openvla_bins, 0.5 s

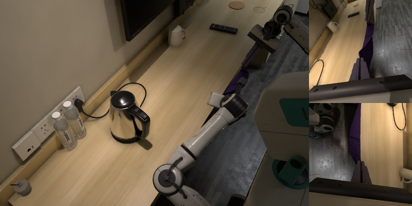R 409 -178 1270, -32 61 72, -72 -66 23, 3. L 265 -3 1128, 7 -5 100, 95 31 -6, 4. Camera 1739, -5 -66 -75

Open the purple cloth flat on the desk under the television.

128 128 128 128 128 128 11 128 128 128 128 128 128 1
